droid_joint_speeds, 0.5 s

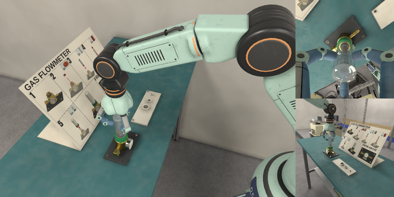R joints 18 26 80 4 64 160, 518 -169 128, 1 0 -100, -100 0 -1, 31, tips 0 -25 132, 21 11 132, -20 10 132. Torso joints 232. Camera 431 303 704, -1 -72 -69, -100 1 0

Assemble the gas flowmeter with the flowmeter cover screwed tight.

[0.00, 0.01, -0.02, -0.01, 0.02, 0.13, 0.75, 0.000, -0.014, 0.004, 0.015, 0.010, 0.007, -0.016, 0.012, 0.007, 0.000]
